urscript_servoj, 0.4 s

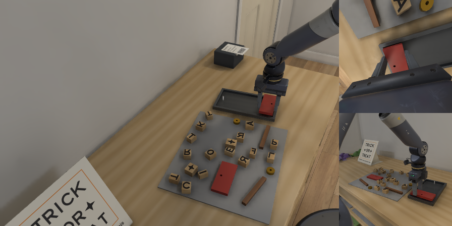R joints 0 48 87 0 45 69, 528 -3 842, 0 0 -100, 94 35 0, 51. Torso joints 505. Camera 138 851 1553, 58 -52 -63, -71 -70 -7
servoj([0.0080, 0.8415, 1.5150, 0.0037, 0.7889, 1.1993])
rq_move(136)
set_torso([0.505])

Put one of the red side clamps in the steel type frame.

servoj([0.0077, 0.8476, 1.5180, 0.0016, 0.7789, 1.2010])
rq_move(157)
